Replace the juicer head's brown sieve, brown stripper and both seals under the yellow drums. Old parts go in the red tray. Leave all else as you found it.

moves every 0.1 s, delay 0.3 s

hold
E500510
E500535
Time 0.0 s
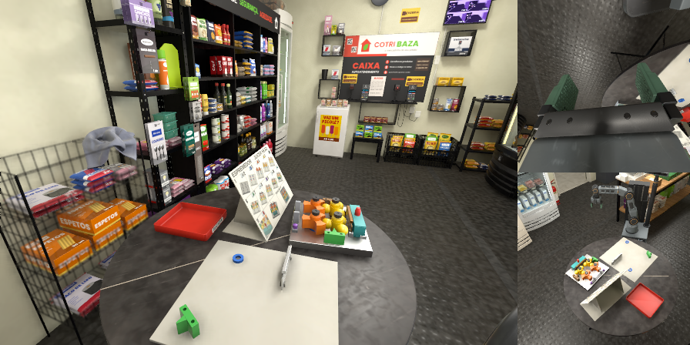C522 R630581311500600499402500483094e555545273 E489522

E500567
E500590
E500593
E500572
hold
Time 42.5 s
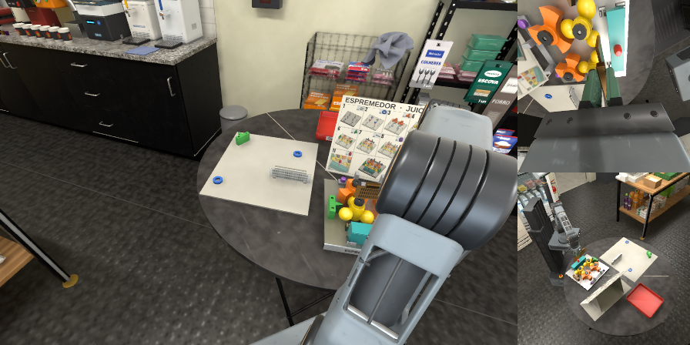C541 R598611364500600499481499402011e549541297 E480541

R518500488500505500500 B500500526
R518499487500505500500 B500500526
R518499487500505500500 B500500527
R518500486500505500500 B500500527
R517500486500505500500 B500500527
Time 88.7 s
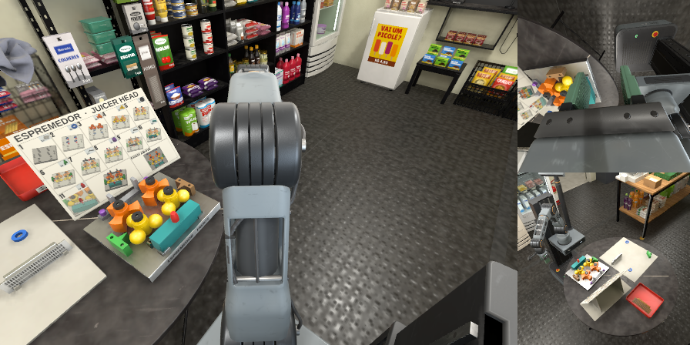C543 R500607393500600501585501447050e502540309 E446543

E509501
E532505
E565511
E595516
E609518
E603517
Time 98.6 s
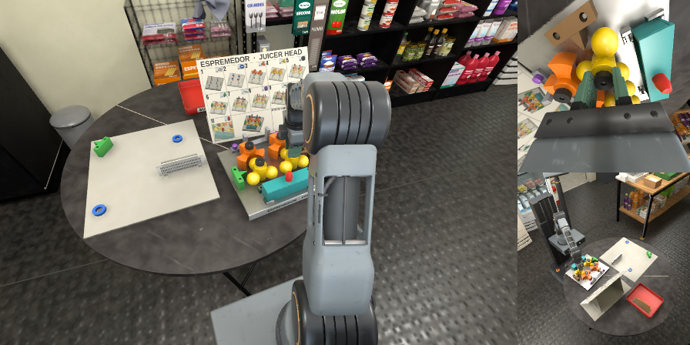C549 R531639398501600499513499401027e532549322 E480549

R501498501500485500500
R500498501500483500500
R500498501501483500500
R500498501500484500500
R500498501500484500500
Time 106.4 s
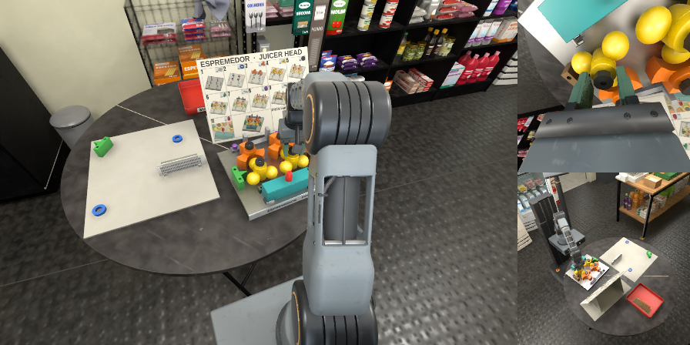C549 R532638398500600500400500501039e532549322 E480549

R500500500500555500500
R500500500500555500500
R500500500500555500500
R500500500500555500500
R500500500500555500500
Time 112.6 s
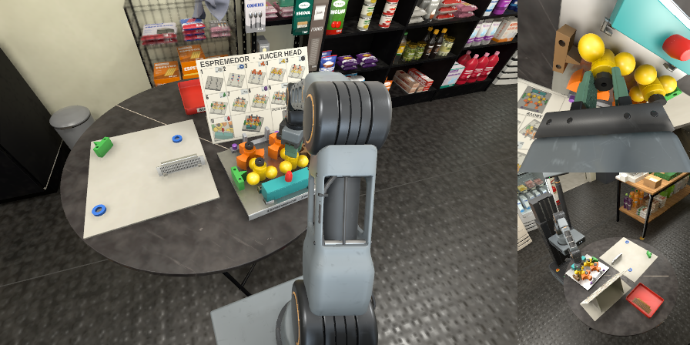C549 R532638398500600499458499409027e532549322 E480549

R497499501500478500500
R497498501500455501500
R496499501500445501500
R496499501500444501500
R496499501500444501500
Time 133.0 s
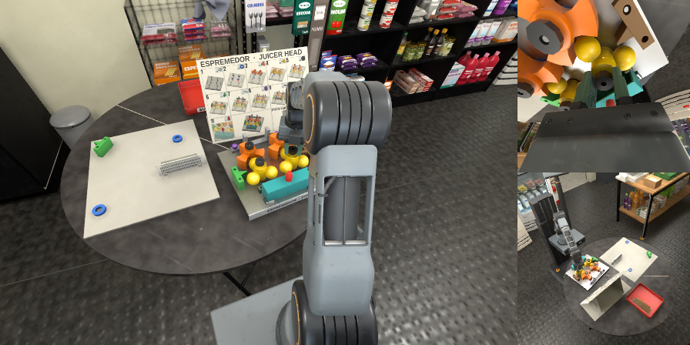C549 R531638397501600500598499482028e532549322 E480549

hold
R500500501
R500501501500500500514
R500501501500500500511
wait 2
R500501500500501500500
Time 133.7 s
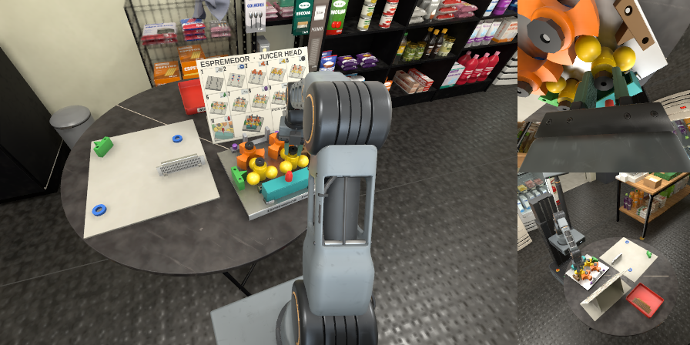C549 R531638397501600500599499483028e532549322 E480549

hold
R500501500500504500500
R500500499500522500500
R500500499500541500500
R500500499500551500500
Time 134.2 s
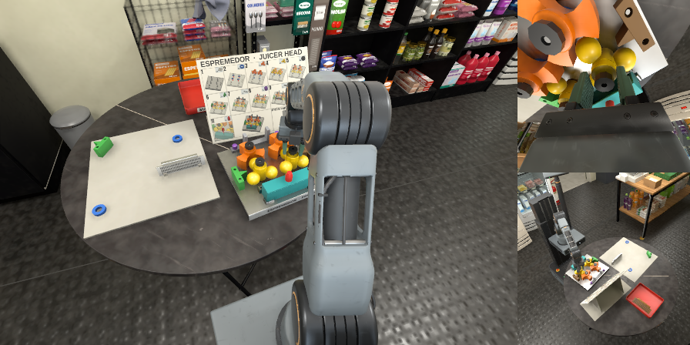C549 R531638397501600500598499482039e532549322 E480549

R500500500500554500500
R501499500500554500500
R501500499500553500500
R500500499500553500500
R500500500500554500500
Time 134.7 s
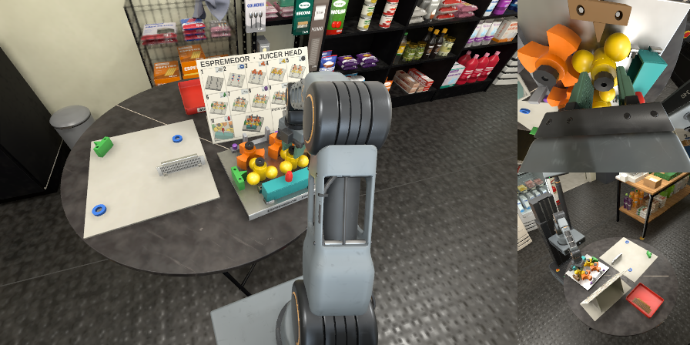C549 R531638398501600500557499418039e532549322 E480549

R500499501500554500500
R500500500500553500500
R499500500500553500500
R499500500500553500500
R500500500500554500500
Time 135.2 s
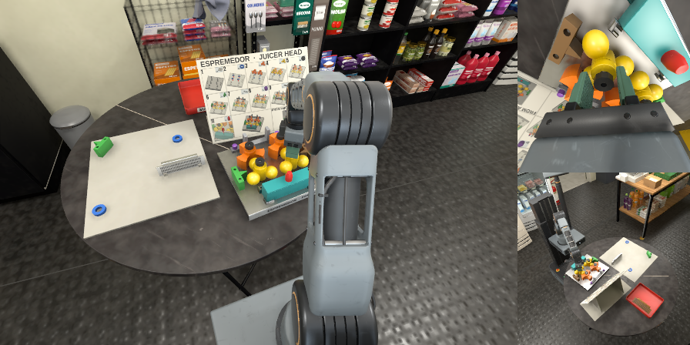C549 R532638398500600499463500407039e532549322 E480549

R500501500500554500500
R500501500500553500500
R500500500500553500500
R500499500500554500500
R500499500500554500500
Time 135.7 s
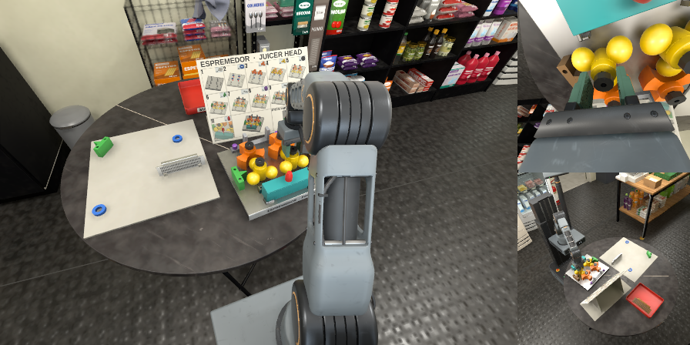C549 R532638397500600499402500478039e532549322 E480549

R500500500500553500500
R500500500500553500500
R500500500500553500500
R500500500501554500500
R500500500501554500500
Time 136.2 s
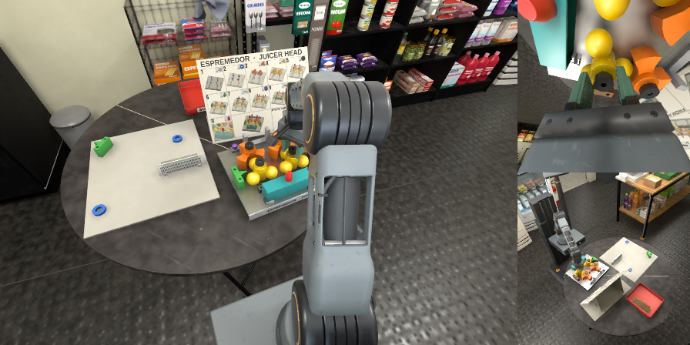C549 R532638397500600500427500568039e532549322 E480549

R500500500500553500500
R500500500500553500500
R501501500500554500500
R501500500500554500500
R500500500500553500500
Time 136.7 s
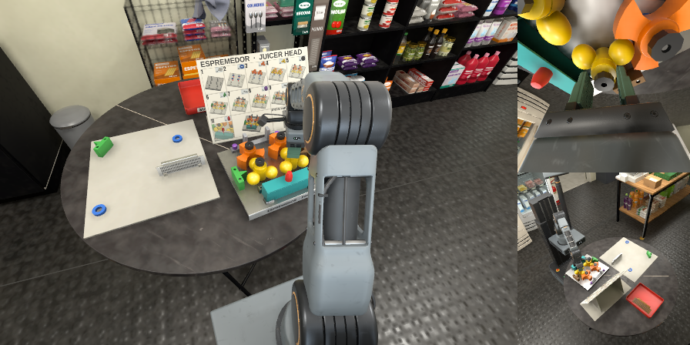C549 R532638397500600500516500599039e532549322 E480549

R499500500500553500500
R499500500500550500500
R500500500500532500500
hold
hold
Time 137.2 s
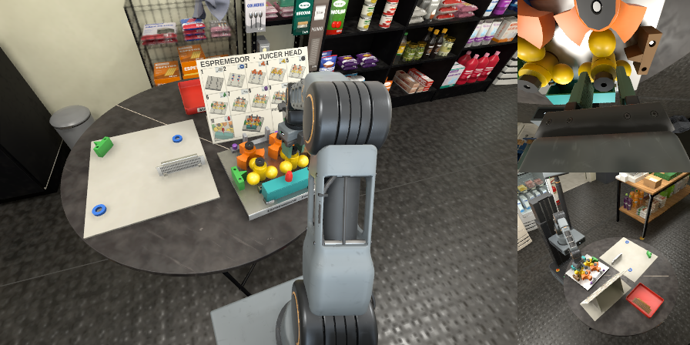C549 R531638397500600500591500542039e532549322 E480549

R500500500500500500500
R500500500500500500461
hold
hold
hold
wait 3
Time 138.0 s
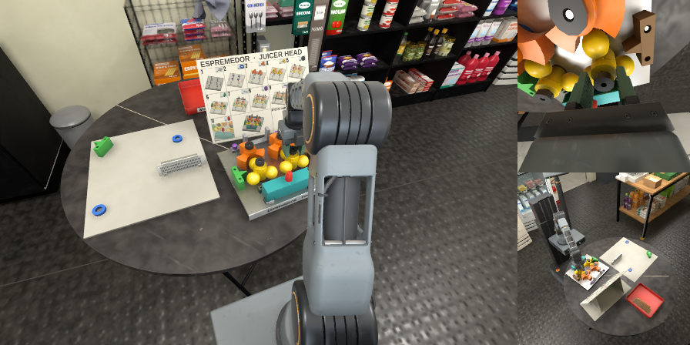C549 R531638397500600500597500524039e532549322 E480549

hold
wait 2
R500500500500478500500
R500499500500457500500
R500499500500447500500
R500499500500447500500
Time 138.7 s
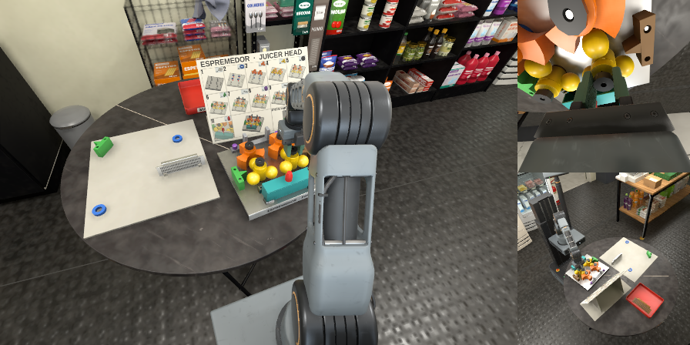C549 R531638397500600500597500524028e532549322 E480549

R499500500500447500500
R499500500500447500500
R499500500500446500500
R499500500500446501500
R499499500500447501500
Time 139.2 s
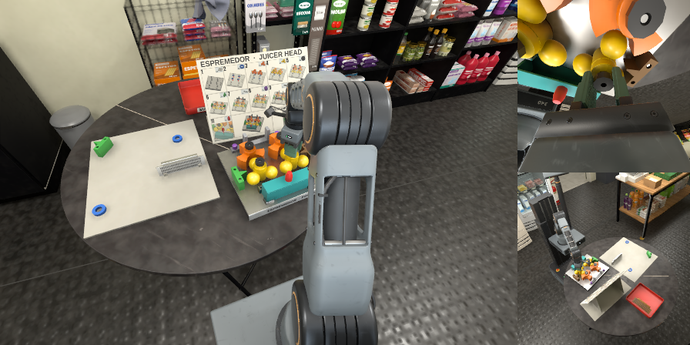C549 R531638397500600501543499590028e532549322 E480549

R499499500500447500500
R499499500500446500500
R499500500500446500500
R499500500500447500500
R500500499500447500500
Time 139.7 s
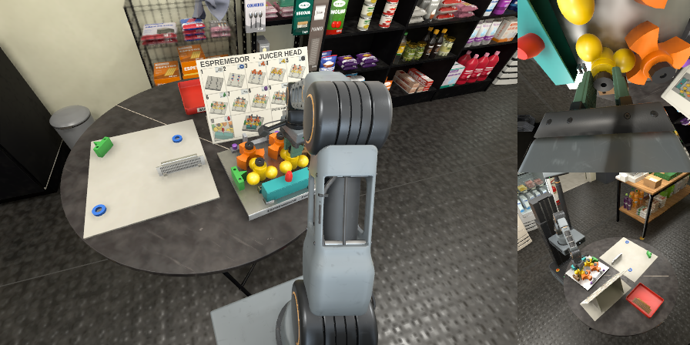C549 R532638397499600501449499586028e532548321 E480549

R500500499499446500500
R500500500499446500500
R500500500500447500500
R500499500500447500500
R500499499500447500500
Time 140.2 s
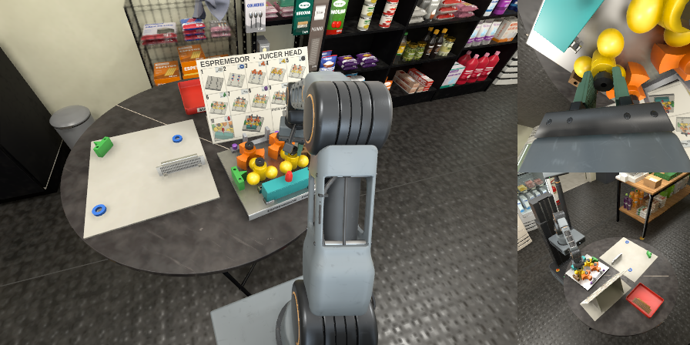C549 R532638397499600500400499505028e532548321 E480549

R500500500500447500500
R501500500500446500500
R501500500500446500500
R500499500500447500500
R500499500500447500500
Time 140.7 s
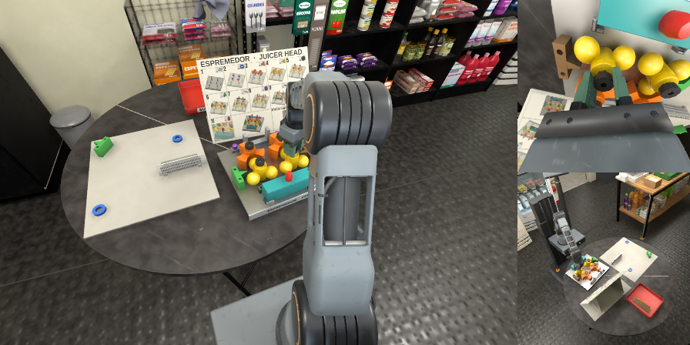C549 R532638398500600499439499420028e532548322 E480549

R500500500500446500500
R500501500500446500500
R500500500500447500500
R500500500500447500500
R500500500500447500500
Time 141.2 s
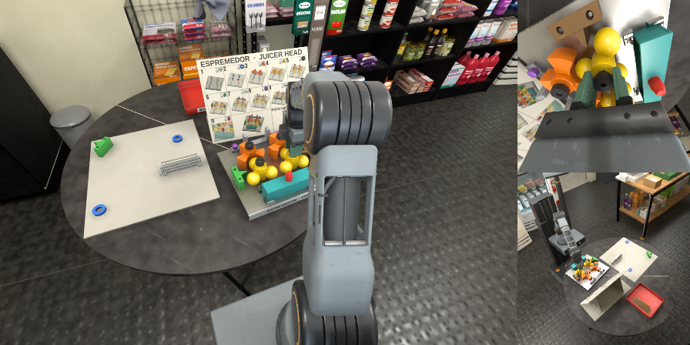C549 R531638398501600499533499405028e532548322 E480549

R500500500500450500500
R500499500500468500500
R500499500500488500500
hold
hold
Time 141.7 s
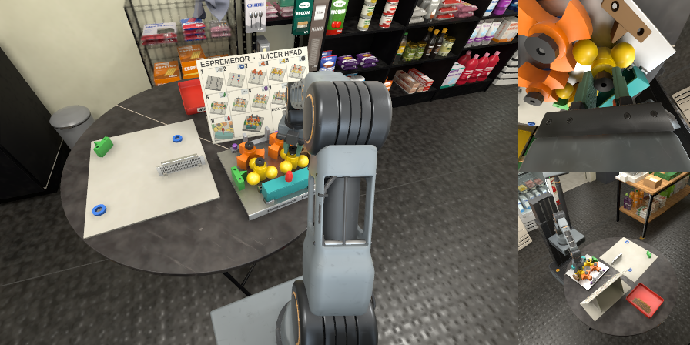C549 R531638397501600500596499472028e532549322 E480549

R500499500
R500498500
hold
R500498500
hold
hold
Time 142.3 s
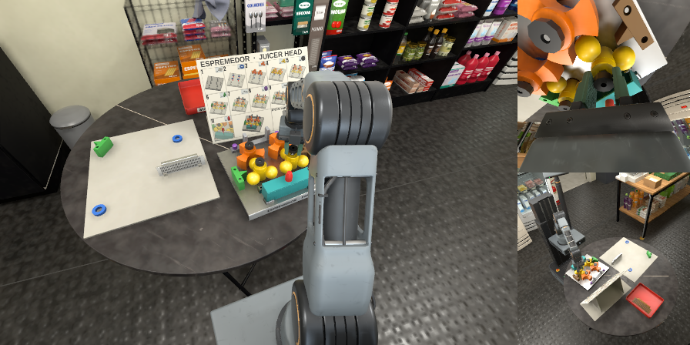C549 R531637397501600500598499482028e532548321 E480549

hold
R500498500
R500496501
R500494501
R500493501
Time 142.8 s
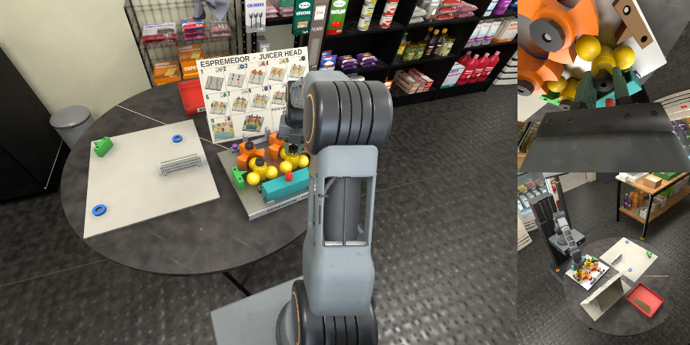C549 R531637397501600500598499482028e532548321 E480549

R500491500
R500491500
R500493500
R500496500
R500498500
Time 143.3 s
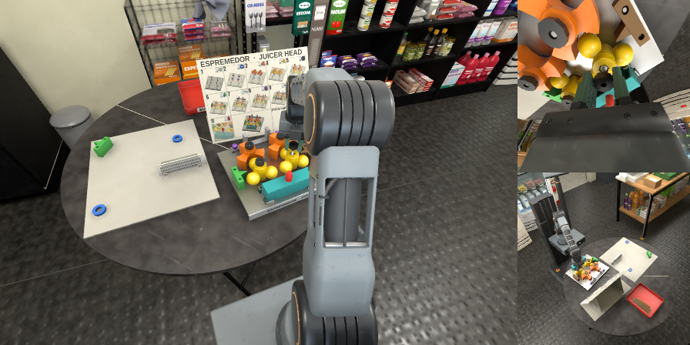C549 R531633397501600500598499482028e532548320 E480549

hold
hold
R497494498500506500500
R493488496500513500500
R484483493500522500500
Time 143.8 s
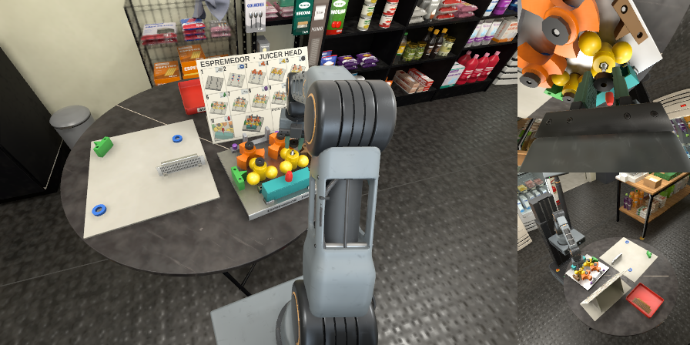C549 R531631397501600500598499482028e532547320 E480549

R476484492500529500500
R470490491500532500500
R467497492500532500500
R464500491500533501500
R463499491500533501500
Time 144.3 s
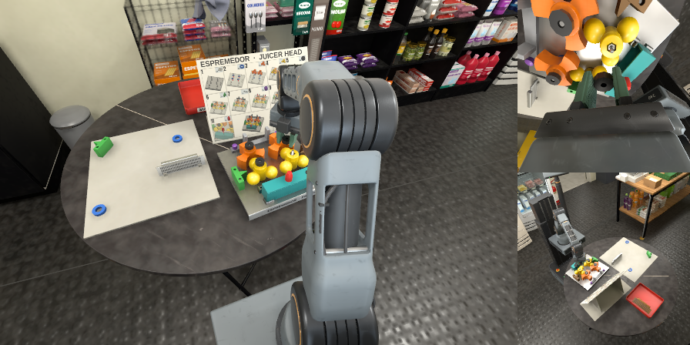C549 R523625395501600500586499449028e530545316 E480549

R463498490500533500500
R463499490500533500500
R464499489500533500500
R465499489500533501500
R465499489500533501500
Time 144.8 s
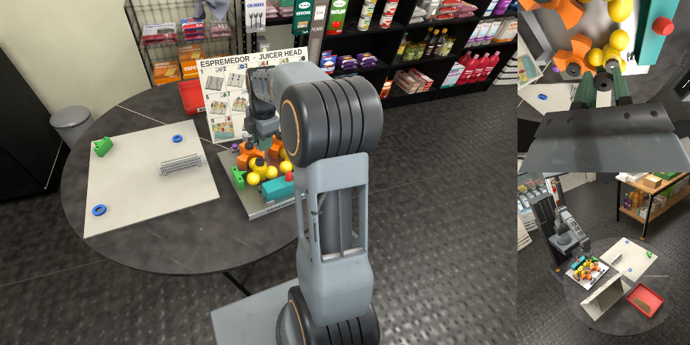C549 R504624390501600500542499409028e523543313 E480549

R464499490500533500500
R464499490499533500500
R465499491500533501500
R464501492500533501500
R463505493500532500500
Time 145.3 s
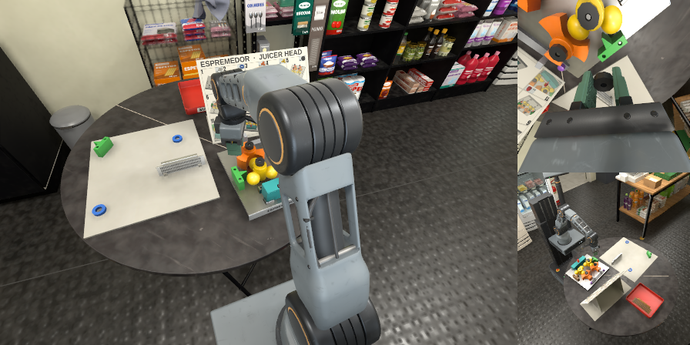C549 R485624385501600500483500401028e517544311 E480549

R465511494500531500500
R469517494500529500500
R473524495500528501500
R475530497500526501500
R480535499500522501500
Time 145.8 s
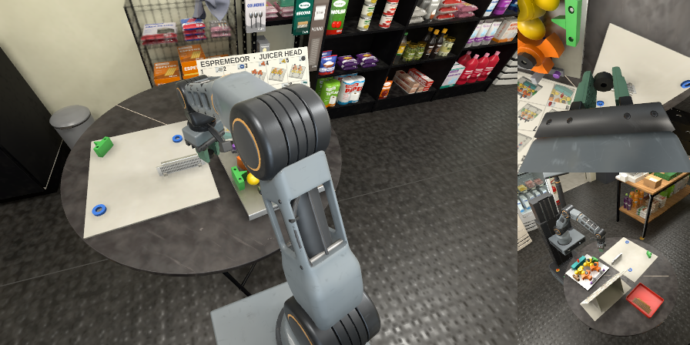C549 R467627381501600499432500427028e509546313 E480549

R485537499500516500500
R492536498500509500500
R496532497
R499525498
R500517500
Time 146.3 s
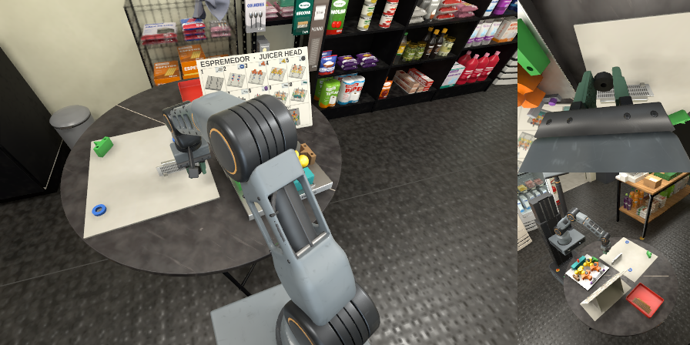C549 R457644380500600499409500459028e501554318 E480549

R500510500
R500506500
R500503500
hold
hold
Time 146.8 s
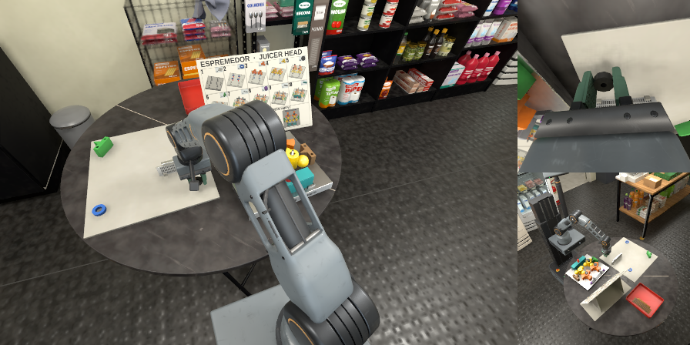C549 R456654379500600499409499460028e498558321 E480549

hold
R501502500
R501504500
R500507500
R500508500
R500508500
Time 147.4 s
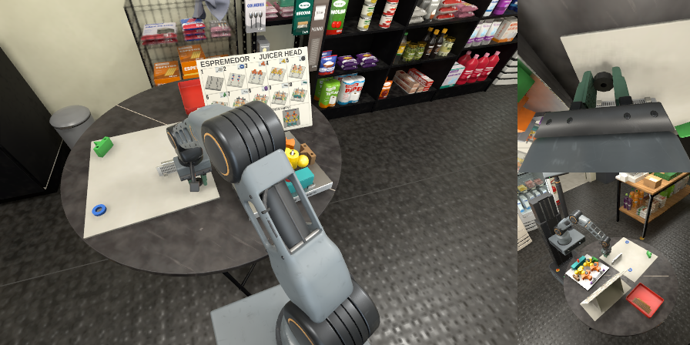C549 R456655379500600499409499459028e498558322 E480549

R500508500
R500508500
R499508499
R500506499
R500504500
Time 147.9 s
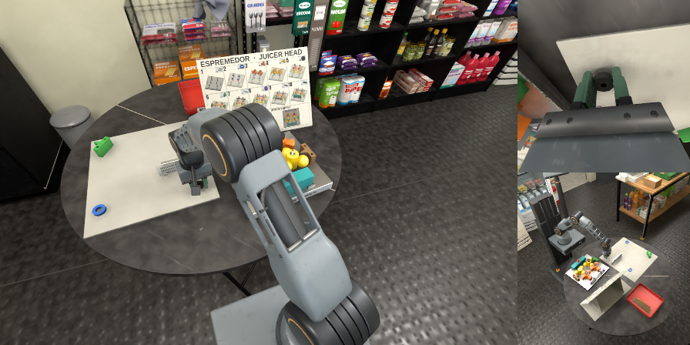C549 R456660379500600499409499459028e497560323 E480549

hold
hold
hold
R501501501500500500514
R501501501500500500512
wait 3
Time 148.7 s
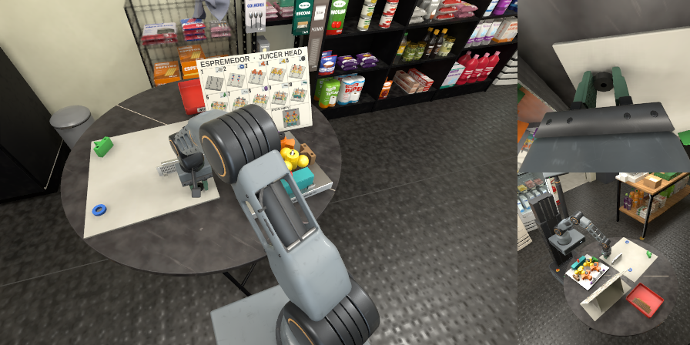C549 R456661379500600499409499459028e496561323 E480549

hold
hold
hold
R499491500
R499480499500501500500
R502467498500503500500
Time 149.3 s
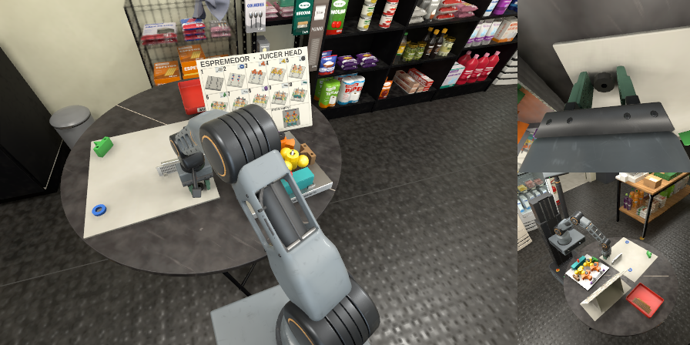C549 R456662379500600499409499459040e496561324 E480549

R505459497500506500500
R507455498500516500500
R509456500500527500500
R512459501500533500500
R516462501500534500500
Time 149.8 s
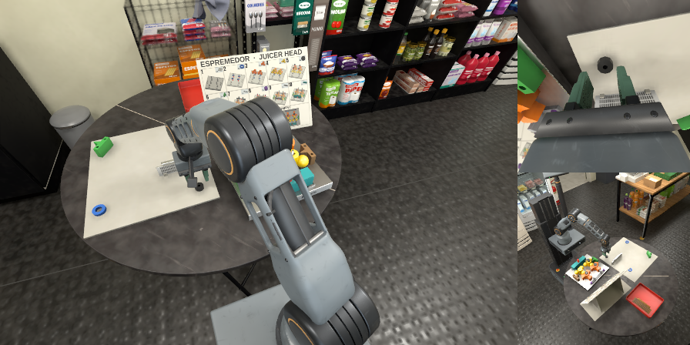C549 R457647378499600500406499466040e500555319 E480549

R519470501499534500500
R521479503499534500500
R522489503500535500500
R523495503500535499500
R524499503500535499500
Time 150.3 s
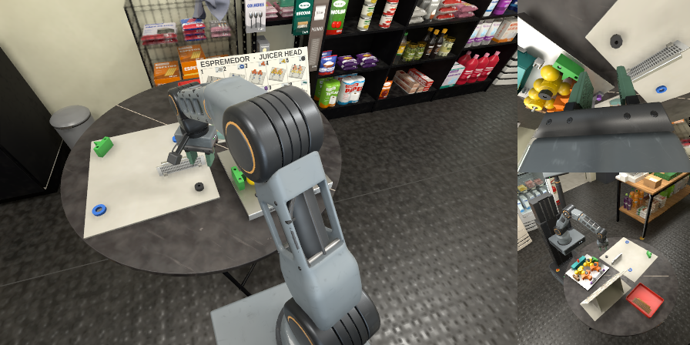C549 R465628379499600500403499525040e507547312 E480549

R524500505500534500500
R524500504500535500500
R524499504500535500500
R524497503500535500500
R523497503500534500500
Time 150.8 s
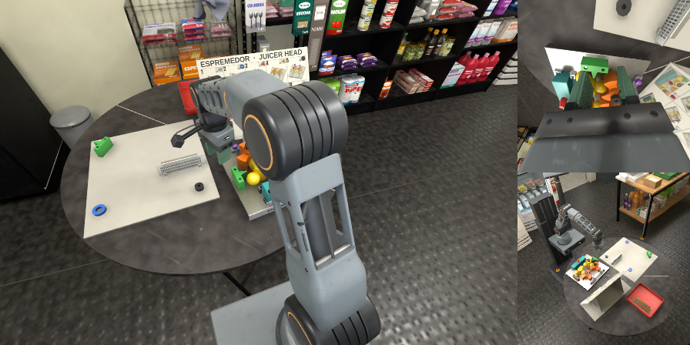C549 R478626380499600500437499578040e513544310 E480549

R523498503500534500500
R524498504500534500500
R524498504500535500500
R523500504500535499500
R521502504500535499500
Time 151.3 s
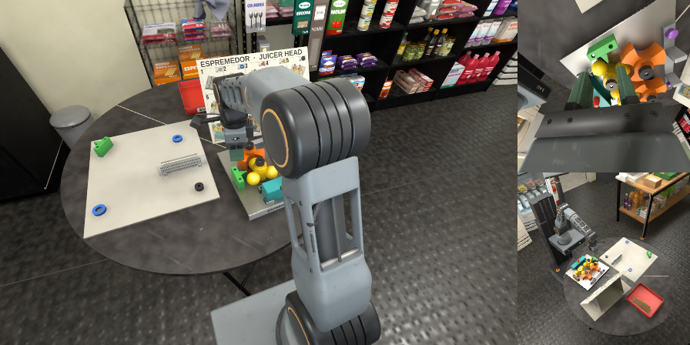C549 R490624381499600501496499600040e518542309 E480549

R519504504500535500500
R517506504500534500500
R515508504500533500500
R512510503500530500500
R509512502500525500500
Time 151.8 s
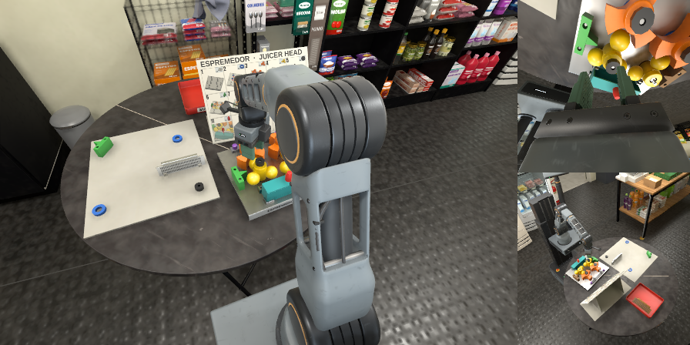C549 R501625383500600501557500582040e522541309 E480549

R505513501500518500500
R501513501500513500500
R500509500500508500500
R500506500500504500500
R500503500
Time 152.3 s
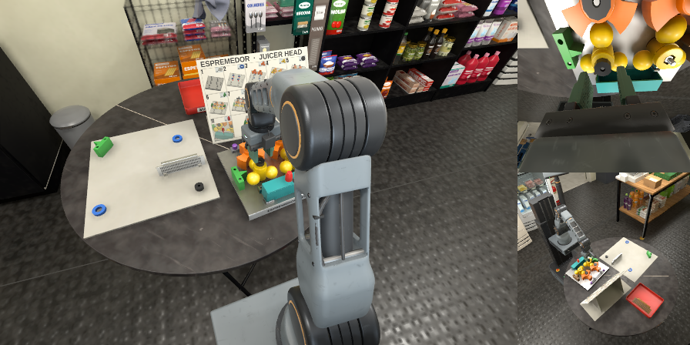C549 R505631385500600501587500549040e523542311 E480549

hold
hold
R500501500
R499503500500500499503
R499505500
R499506500
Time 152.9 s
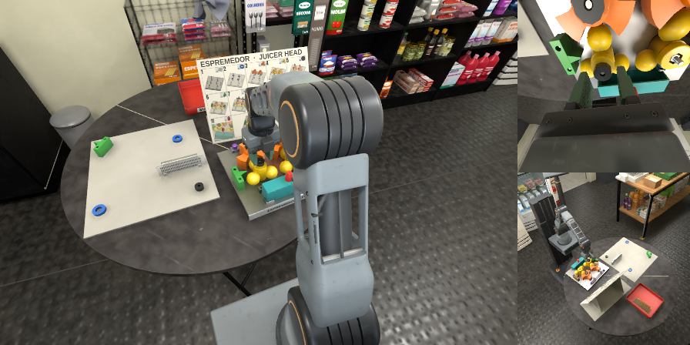C549 R505634385500600501590500543040e523543312 E480549

R499506501500500500494
R499505501500501500493
R499505501
R500506500
R500505500
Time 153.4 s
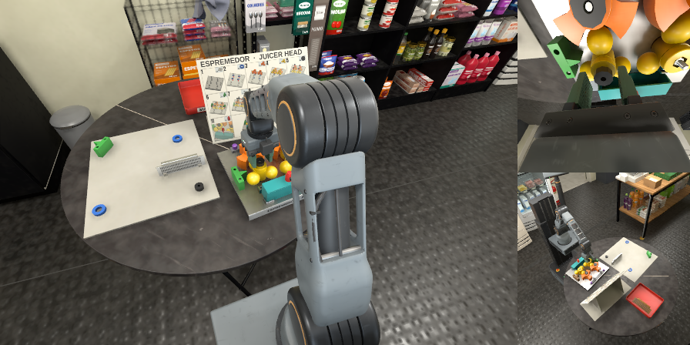C549 R505636385501600501590499543043e522544313 E480549

R500503500
hold
hold
hold
R500500500500500500464
